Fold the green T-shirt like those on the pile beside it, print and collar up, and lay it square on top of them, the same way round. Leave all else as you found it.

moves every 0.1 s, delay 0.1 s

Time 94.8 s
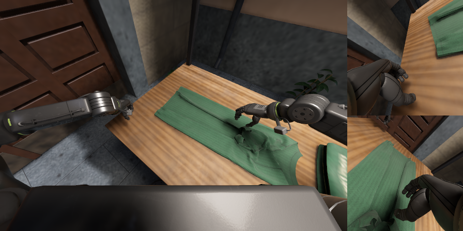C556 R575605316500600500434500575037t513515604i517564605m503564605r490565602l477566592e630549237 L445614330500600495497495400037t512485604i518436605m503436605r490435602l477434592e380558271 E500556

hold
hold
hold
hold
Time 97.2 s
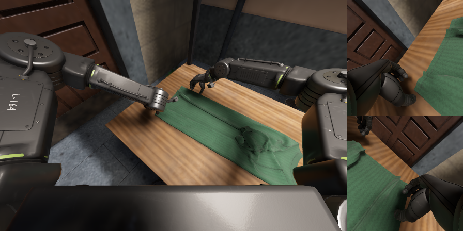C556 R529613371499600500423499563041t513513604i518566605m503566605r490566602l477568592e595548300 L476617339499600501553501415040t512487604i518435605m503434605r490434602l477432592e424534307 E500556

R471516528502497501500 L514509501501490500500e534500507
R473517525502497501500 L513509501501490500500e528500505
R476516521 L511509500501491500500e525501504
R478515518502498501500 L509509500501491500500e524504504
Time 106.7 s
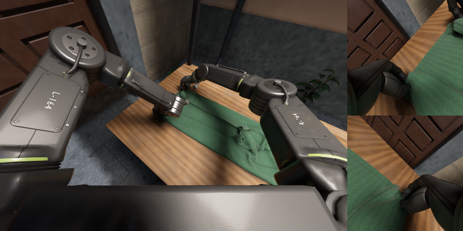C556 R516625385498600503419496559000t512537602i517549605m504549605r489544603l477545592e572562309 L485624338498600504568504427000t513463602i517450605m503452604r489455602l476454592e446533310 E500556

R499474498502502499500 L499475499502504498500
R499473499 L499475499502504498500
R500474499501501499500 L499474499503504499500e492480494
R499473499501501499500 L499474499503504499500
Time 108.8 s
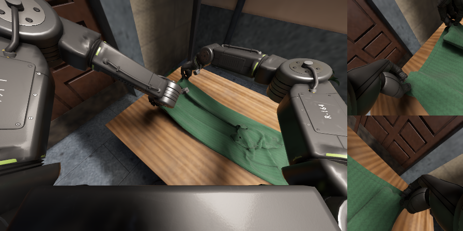C556 R516603385501600508422496562000t512537602i517549605m504549604r489544603l477545592e578547309 L485603338503599511559507420000t514462602i518450605m503452604r489455602l476454592e437517305 E500556

R500490498501501499500 L500491498501502499500e499491496
R501484497502501499500 L501485497502502499500e502484493
R501480497502501499500 L501481497503503499500e505477490
R502477496502501499500t503516493 L502478497503503499500e502477489
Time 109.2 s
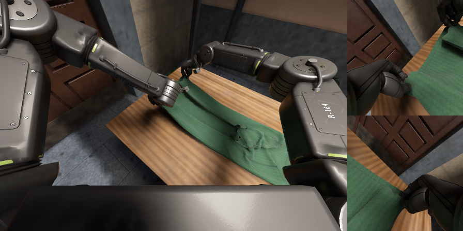C556 R517600385502600509422496563000t512537602i517549605m504549604r489544603l477545592e579545308 L485600338504599512558507419000t514462602i518450605m503452604r489455602l476454592e436515304 E500556

R503475497502501498500 L502475497503503499500e498479489
R502473496502502498500 L502473497503504498500e495480488
R502471497503502498500 L502472496504504498500e497477486
R501470496t503516492i500486495r500499500 L502471496504504498500e499474483
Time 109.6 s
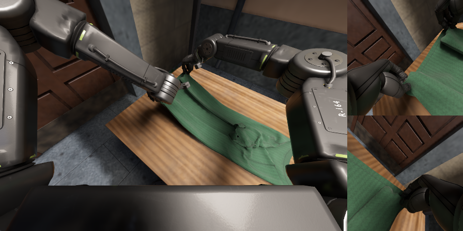C556 R517593384504599511423496564000t512538603i517549606m504549604r489544603l477545592e580541308 L486593337506599515555509417000t514462602i518450605m503452604r489455602l476454592e436508301 E500556

R502470496503501499500 L502471496504504498500r500501500e499475483
R502471496503501499500m500496498l500499500 L503472496504504498500
R503472496503501498500 L502473497503504498500
R502474497502502498500 L502475497503504499500
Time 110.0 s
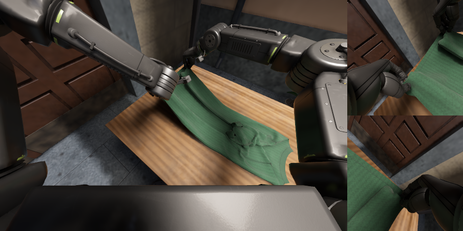C556 R518584383505599514424495565000t513538603i518548606m504548604r489543603l477545592e582536307 L487584337509598519552512415000t514462602i518450605m503452604r489456602l476454592e436500296 E500556

R501475497502501498500m500496499 L501476497503503499500
R501478497502501499500 L501479497503503499500
R501481497502501499500 L501482497
Rt502517492e499491498 L501488498
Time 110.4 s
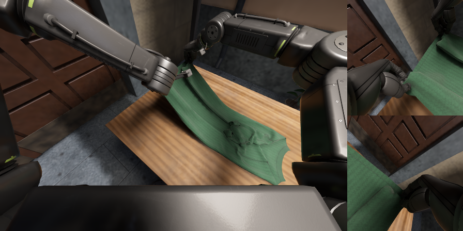C556 R519577383507598516425494566000t513538603i518548606m503547604r489543603l477544592e583532305 L488577336511597522549514414000t514462602i518450605m503452604r489456602l476454592e433497292 E500556

R500493498r500499500 L500493499501501499500
hold
hold
Ri499486494
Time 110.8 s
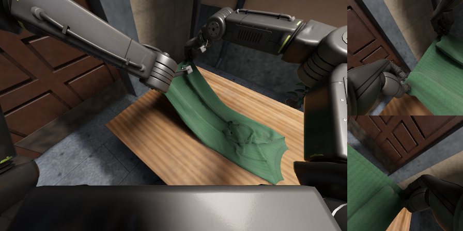C556 R519575383507598517425494566000t513538603i518549606m503547604r489543603l477544592e583529305 L488575336512597523548514413000t514462602i517450605m503452604r489456602l476454592e432495291 E500556

hold
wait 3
B499499500
B495494500
L500499498 B490485500
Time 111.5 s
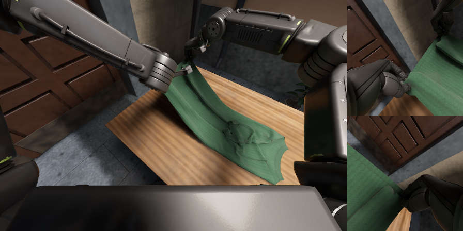C556 R519575383507598517425494566000t512538603i517549606m503547604r489542603l477544592e583529305 L488575336512597523548514413000t514462602i517450605m503452604r489456602l476454592e432495291 E500556

B483476500
B477468500
B472460500
B468454500
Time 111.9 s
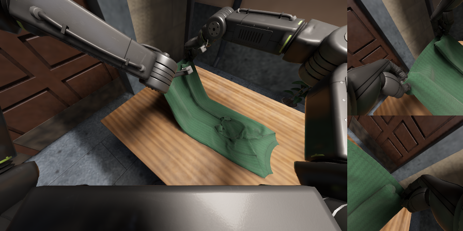C556 R520575382508598517425494566000t512538603i517549606m503547604r489542603l477544592e582528305 L488575336512597523548514413000t514462602i517450605m503452604r489456602l476454592e430495291 E500556

B464449500
B461446499
B460443499
B460443500
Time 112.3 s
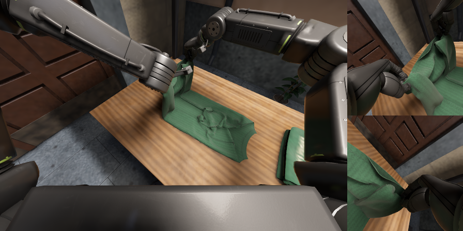C556 R519575383508598517425494566000t512538603i517549606m503547604r489542603l477544592e580529306 L488575336512597523548514413000t514462602i517450605m503452604r489456602l476454592e429495292 E500556

B460443500
B462446500
B465449500
B468455500
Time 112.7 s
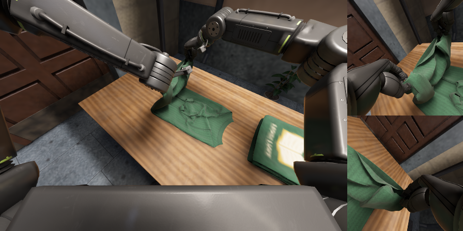C556 R519575383507598517425494566000t512538603i517549606m503547604r489542603l477544592e580529307 L488575336512597523548515413000t514462602i518450605m503452604r489456602l476454592e428495293 E500556

B472461499
B477469499
B484477500
B490485500
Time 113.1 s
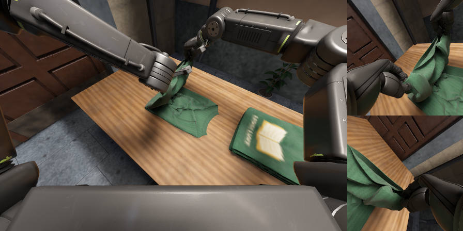C556 R519575383507598517425494566000t512538603i517549606m503547604r489542603l477544592e581529306 L487575336512597523548515413000t514462602i517450605m503452604r489456602l476454592e429496292 E500556

hold
hold
hold
hold
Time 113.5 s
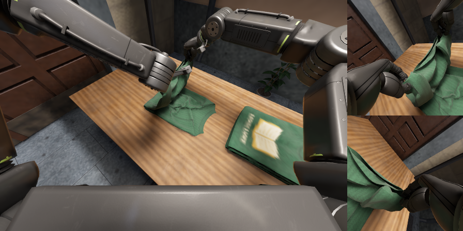C556 R519575383507598517425494566000t512538603i517549606m503547604r489542603l477544592e582529305 L487575336512597523548514413000t514462602i517450605m503452604r489456602l476454592e431496291 E500556

hold
hold
hold
hold
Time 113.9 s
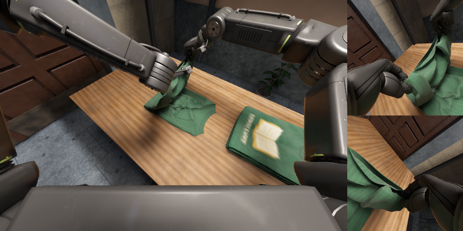C556 R519575383507598517425494566000t512538603i517549606m503547604r489542603l477544592e583529305 L488575336512597523548515413000t514462602i517450605m503452604r489456602l476454592e431495291 E500556

hold
hold
hold
hold
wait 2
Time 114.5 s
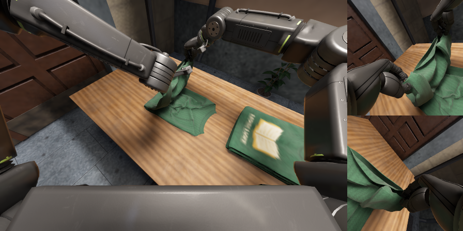C556 R519575383507598517425494566000t512538603i517549606m503547604r489542603l477544592e583529305 L488575336512597523548514413000t514462602i517450605m503452604r489456602l476454592e432495291 E500556

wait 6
R502500498 L501500497
R505500498501499501500 L503500495501500501500
R508501497501499502500 L505501492501500502500e511497500
R510502497 L506502491e516494498
R512503496501499503500 L507503489501500502500e520492496
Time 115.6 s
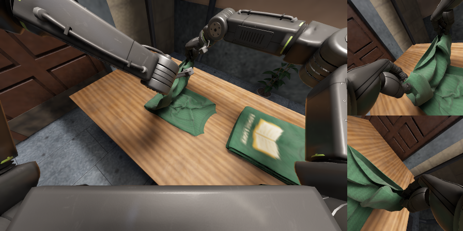C556 R521575383506598518425493566000t512538603i517549606m503547604r489542603l477544592e585529304 L489575335511597523548515413000t514462602i517450605m503452604r489456602l476454592e433495291 E500556

R513505495501498503500 L508505488501500503500e522492497
R514506494501498503500 L509506487501500503500e523495498
R515508494501498503500 L510508487502500503500e523498501
R516510494501498503500 L511510487502501503500
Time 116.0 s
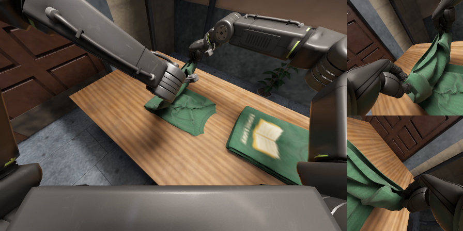C556 R525577382503598519424490564000t512538603i517549606m503547604r489542603l477544592e589531303 L491577332508597524547518414000t514462602i517450605m503452604r489456602l476454592e439492290 E500556

R516511493501498503500 L511511486502501503500
R516512493501498504500 L512512486501501504500
R517513492501498504500 L512513485501500504500
R517514492500498503500 L513515485e530504502
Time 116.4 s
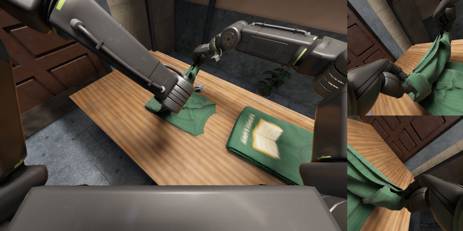C556 R529580380499598520423487562000t512538603i517549606m503547604r489542603l477544592e594534300 L495580328505596526546521414000t514462602i517450605m503452604r489456602l476454592e446493291 E500556

R517516491499498502500 L513516485500501502500e525509506
R517518491498499502500 L514519486499501502500e519516513
R517520490498499501500 L514520486498502502500e513524519
R516522490498499501500 L513522487e513526519
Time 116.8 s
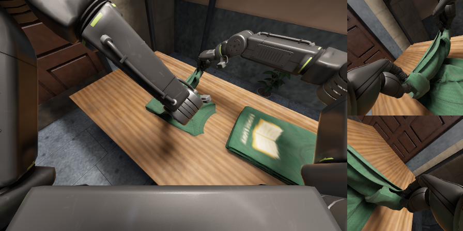C556 R535586378496598519422485561000t512538603i517549606m503547604r489542603l477544592e599538297 L499586324502597526545522413000t514462602i517450605m503452604r489456602l476454592e454495293 E500556

R515523490498499501500 L513524487498501501500e517523515
R515524490498499501500 L513524488498501501500e521520510
R514524490498499501500 L513524488498501501500e523518507
R514523490498499501500 L513524489498501501500e522517506
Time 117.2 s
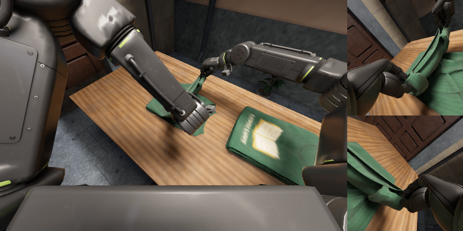C556 R540593375494598517422485561000t512538603i517549606m503547604r489542603l477544592e603542294 L503593320501597524543521412000t514462602i517450605m503452604r489456602l476454592e459502297 E500556

R512522491498499501500 L511522490498501501500e520516505
R510520492498499501500 L510520492e519515504
R508517493 L508517493499501500500
R505511495 L505512495499501500500
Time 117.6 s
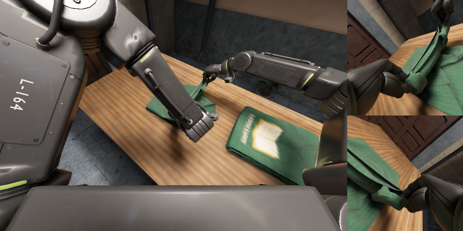C556 R544600373493599515421485560000t512538603i517549606m503547604r489542603l477544592e605546292 L507600318500598522542520412000t514462602i517450605m503452604r489456602l476454592e466507299 E500556

R503506496
hold
R499500498
hold
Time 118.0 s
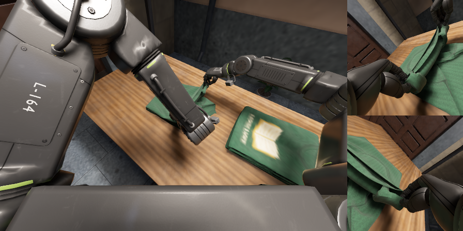C556 R545603372493599514421486560000t512538603i517549606m503547604r489542603l477544592e606547291 L508603317500598521542519411000t514462602i517450605m503452604r489456602l476454592e469510299 E500556

hold
hold
hold
R498499499
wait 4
R498499500 B499499500
R497499501 L497500500 B499498500
R496499501 L496499501 B498497500
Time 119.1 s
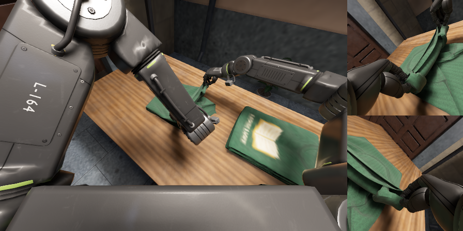C556 R545603372493599514421486560000t512538603i517549606m503547604r489542603l477544592e606547291 L508603317500598521542519411000t514462602i517450605m503452604r489456602l476454592e469510299 E500556

R494499503 L494499503 B496495500
R492499504 L492499505 B495494500
R491498505 L490499505 B494493501
R489499506 L489499507 B493491501
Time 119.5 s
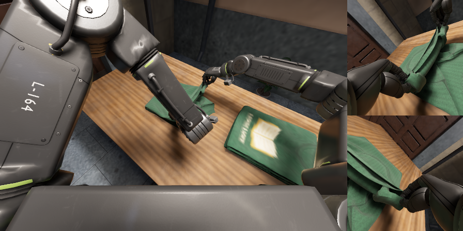C556 R543603373493599514421486560000t512538603i517549606m503547604r489542603l477544592e605547293 L507603318500598521542519411000t514462602i517450605m503452604r489456602l476454592e467510300 E500556

R487499508 L487500509 B492490501
R487499509 L486500509 B492489500
R485499510 L485500510 B492489500
R484499511 L484499511 B491488500
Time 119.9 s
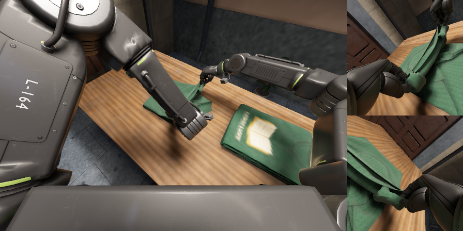C556 R540603376493599514421486560000t512538603i517549606m503547604r489542603l477544592e602548295 L503603321500598521542519411000t514462602i517450605m503452604r489456602l476454592e464509300 E500556

R483499511 L483499512 B490487501
R483498511 L482499512 B490487501
R483498511 L482499512e485496500 B490487501
R482499512e480499513 L482500513 B489486500
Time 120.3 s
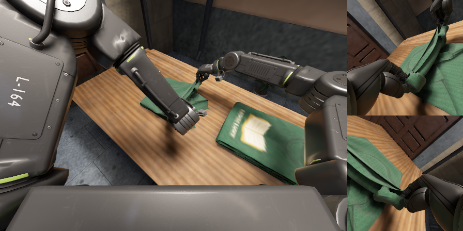C556 R535603379493599514421486560000t512538603i517549606m503547604r489542603l477544592e597548299 L499603324500598521542519411000t514462602i517450605m503452604r489456602l476454592e459508301 E500556

R482499513e479499513 L481499513 B489486501
R483499512501501500500e479499513 L482499512501501501500 B490487501
R482499512e479503512 L482499512 B490487501
R482499512 L482500512 B490487500
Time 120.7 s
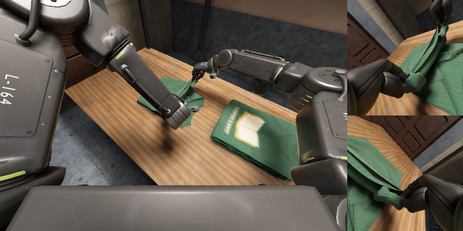C556 R530603383493599514421486560000t512538603i517549606m503547604r489542603l477544592e591548303 L493602329500598521541519411000t514462602i517450605m503452604r489456602l476454592e455507301 E500556

R484499511 L484499511 B491488500
R485499509 L485499510500500500500 B492489500
R486499509 L486499510 B492490501
R487499508 L486500509 B493491501
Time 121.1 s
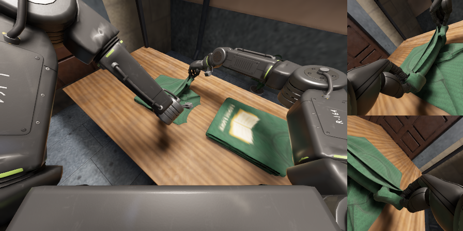C556 R525602387493599515422485560000t512538603i517549606m503547604r489542603l477544592e585549306 L488602333500598522541520411000t514462602i517450605m503452604r489456602l476454592e450507301 E500556

R488499507 L488499507 B494492500
R490499506 L489499506 B495493500
R492499505 L492499505 B495495500
R494499504 L493500504 B497496500
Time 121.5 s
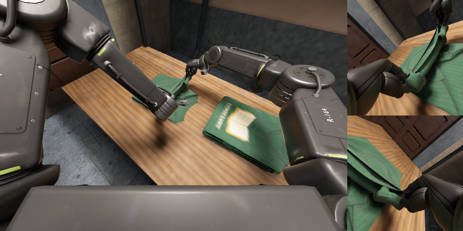C556 R522603390493599514422485560000t512538603i517549606m503547604r489542603l477544592e581550307 L485602335500598521541520411000t514462602i517450605m503452604r489456602l476454592e447507301 E500556

R494498502 B498497500
hold
hold
hold
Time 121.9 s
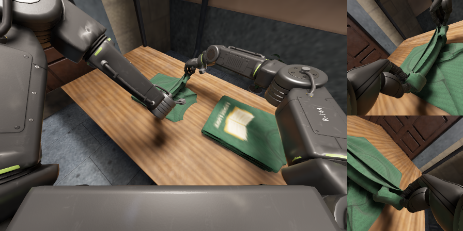C556 R520602391493599515422485561000t512538603i517549606m503547604r489542603l477544592e579550308 L483603337500598521541520411000t514462602i517450605m503452604r489456602l476454592e445507301 E500556

R499499498 L499499499
hold
hold
R500502497501500501500 L501503499
R501505497501500502500 L502506498501500500500e499511506
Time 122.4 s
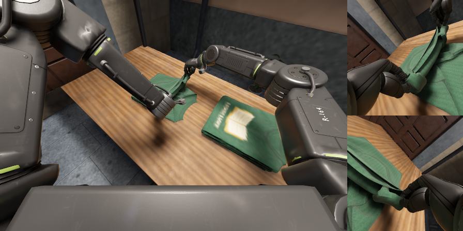C556 R520602391493599515422485561000t512538603i517549606m503547604r489542603l477544592e579550308 L483603337500598521541520411000t514462602i517450605m503452604r489456602l476454592e445507301 E500556

R503509495502500504500 L503510498502501501500e499517509
R504512495502500505500 L505512497e499521511
R504515493503500506500 L505514497503501501500
R504516493503499507500 L506516497503501501500
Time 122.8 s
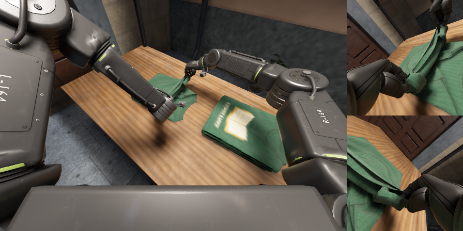C556 R521605390489598517422481560000t512538603i517549606m503547604r489542603l477544592e581553307 L484606336499597523540521411000t514462602i517450605m503452604r489456602l476454592e445510303 E500556

R505518492503499507500 L506518497504501501500
R505519492504499508500 L507519497
R505519492504500508500 L507519497504501501500
R505520492504500508500t503517492 L507519497504501501500
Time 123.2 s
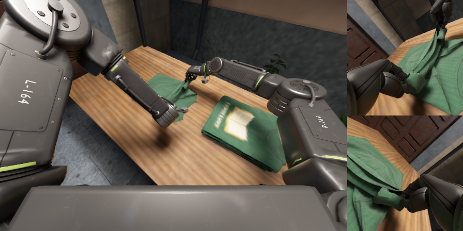C556 R522611389481596520424473559000t512538603i517549606m503547604r489542603l477544592e585558305 L486611336498597526539525411000t514462602i517450605m503452604r489456602l476454592e448516306 E500556

R505519493504500508500 L507519496
R505519493503500508500 L507518496503501501500
R504517493503500507500 L506517497503501501500
R504516493503500506500 L505516497503501501500e515515503
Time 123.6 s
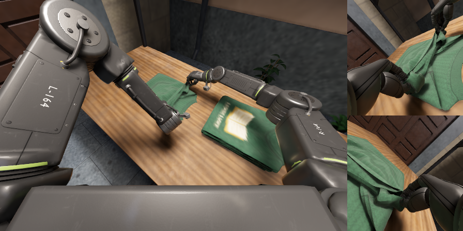C556 R523617387473593523426465558000t512538603i517549606m503547604r489542603l477544592e587566302 L489617335497596529538528412000t514462602i517450605m503452604r489456602l476454592e453522308 E500556

R504514494503500505500 L504514497503501501500e517510501
R503511495503500505500 L504512498e516507500
R502507496 L503507498e510506500
Le505504500
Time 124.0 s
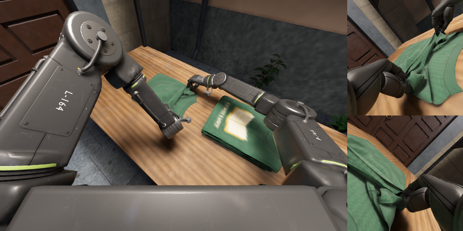C556 R525621386468591526428459556000t512538603i517549606m503547604r489542603l477544592e589573299 L490621335496595532537531412000t514462602i517450605m503452604r489456602l476454592e458526309 E500556

hold
hold
L499500499
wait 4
R499499499 L499500500
hold
hold
L499500499
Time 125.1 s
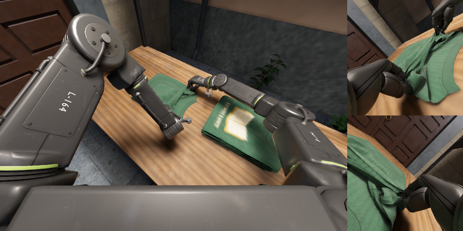C556 R525622385467591526429458556000t512538603i517549606m503547604r489542603l477544592e589574298 L490622335496595532536531412000t514462602i517450605m503452604r489456602l476454592e459527309 E500556

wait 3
R500499498499500498500t502514493i500487495r500501500 L500500499499501500500t501488495i500512496m500503499r500499500
R500499498498500497500t501506497i500492497m500499499r500503500l499503500 L501500498498501499500t500497499i500507498m500501500r500496500l500497500e493503502
R501498498496500495500t500491501i500503499m500506501r500512501l500507500 L502499498497502499500t499510502i500498499m500495501r500490500l500492500e490503502
R501498497495500494500t500491502i500501500m500502501r500507500 L502499497496502498500t498511502i499499500m500496501r500493500l500496499e485505503
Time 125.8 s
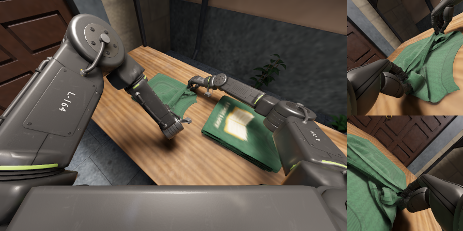C556 R525622385468591525428459557000t513537603i518548606m503548604r489544602l477546592e589574298 L491622335497595531536530412000t514463602i518450606m503452604r490454602l476453592e458527309 E500556

R501498497494500493500t500485502i500508500m500508501r500509500l500509500 L502499497496503498500t498517502i499493500m500490501r500490500l499490500
R502498497494500493500t500492501i500504500m500502500r500502499l500505500 L502498496495503498500t499508501i500497500m500497500r500497500l500496500e485504502
R502498497494500492500t500491500i500507500m500507500r500507499l500508500 L503498496495503498500t500508500i500493500m500494500r500493500l500492500e488502501
R502499496494500492500t500499500i500501500m500501500r500502500l500502500 L503498496495503498500t500501500i500498500m500499500r500498500l501497500e488500501
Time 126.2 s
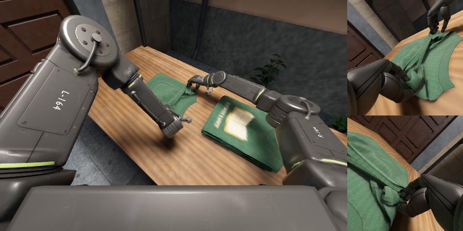C556 R526622384475595520426468559017t513525605i518554605m503554605r489553602l477555592e589569300 L492622334499596527534525409019t512477604i517445605m503445605r489445602l476444592e454528309 E500556

R502498497494500492500t500494500i500506500m500506500r500507500l500507500 L503499496495502498500t500505500i500494500m500494500r500494500l501493500
R502498497494500493500t500498500i500502500m500502500r500502500l500502500 L502499497495502498500t500502500i500498500m500498500r500498500l501497500
R502498497495500493500t500493500i500507500m500507500r500507500l500508500 L502499497496502499500t500506500i500494500m500494500r500494500l500494500
R502498497496500494500l500505500 L502499497496502499500i500496500e490502501
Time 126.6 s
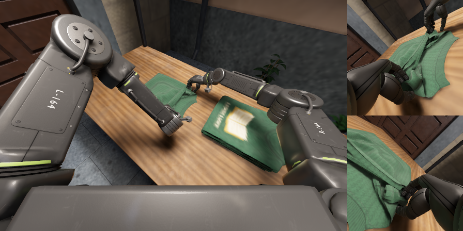C556 R527622384482597514423478560026t512520604i518558605m503558605r489559602l477560592e588565302 L493622333502598522532520407027t512481604i518441605m503440605r489440602l477438592e451528310 E500556

R502495497497500495500e496488505 L502496498e487504501
R502492496497500496500 L502493498497501499500e486503501
R501488495497500497500 L503489499e488499500
R501485495497500497500 L504486500498500499500
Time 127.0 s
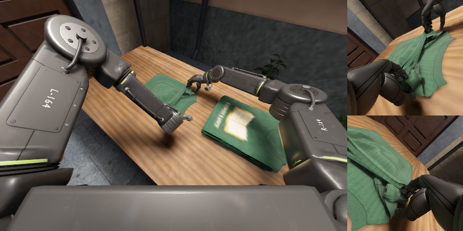C556 R528621383487599510423484561035t512516605i518563605m503563605r489563602l477565592e587561303 L494621332503598518531516406035t512484604i518437605m503437605r489436602l477435592e448528310 E500556

R500483495497500496500 L504483500498500499500
R500482496497500496500 L503482501497500499500
R498481497497500496500 L502482501497500499500
R496482498497500495500 L501482503496499498500
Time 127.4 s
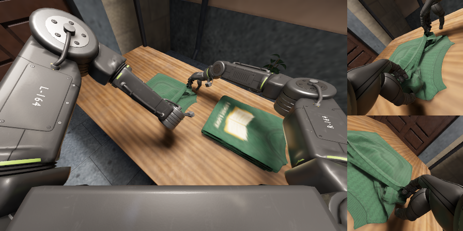C556 R529616382491599507422489562035t512516605i518563605m503563605r489563602l477565592e588557304 L495616333504599516531514406035t512485604i518437605m503437605r489436602l477435592e446526309 E500556

R491482500496500495500 L498483507
R486484501496500495500 L495484512497498498500
R480485502496500496500 L492486517497497499500e487489496
R477486502497500496500 L490487520497497499500e487490496
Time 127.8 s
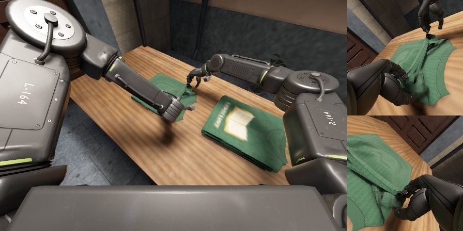C556 R526611382496600503422495562035t512516605i518563605m503563605r489563602l477565592e586553305 L495611335505599512532510406035t512485604i518437605m503437605r489436602l477435592e442523308 E500556

R477488502498500497500 L489489520497498499500e488492496
R479490501498500497500 L490491518498498499500
R486493501 L493493513
R491496500 L496496507
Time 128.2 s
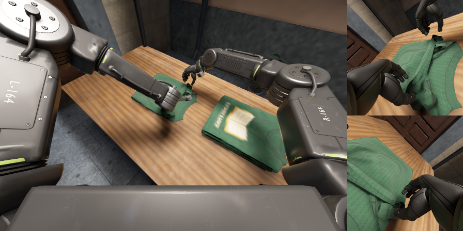C556 R520608383499600500421499562035t512516605i518563605m503563605r489563602l477565592e580550308 L492608341506599509535507407035t512485604i518437605m503437605r489436602l477435592e439520307 E500556

hold
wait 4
R500500498
R501500498
hold
